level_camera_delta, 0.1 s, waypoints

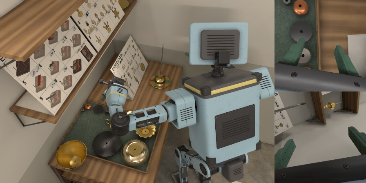R 355 933 1247, -87 -34 37, 31 -94 -13, 110. L -224 1147 1006, -44 86 26, 52 1 85, 61. Base. Camera 1274, -1 74 67, 100 1 0

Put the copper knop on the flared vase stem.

R500500500 L464512497503478506500 B500500500
